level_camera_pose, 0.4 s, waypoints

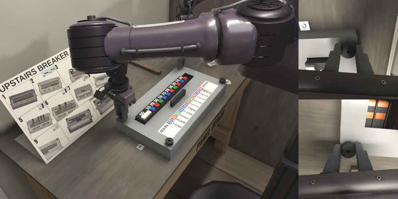R 141 664 1028, 0 100 1, -45 1 -89, 25. L -107 664 693, 0 100 -1, -72 0 70, 24. Base. Camera 1572, -1 65 76, 100 1 0
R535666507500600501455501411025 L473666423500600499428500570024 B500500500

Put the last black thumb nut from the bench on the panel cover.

R535666506501600501401501486001 L474666423500600499517501598000
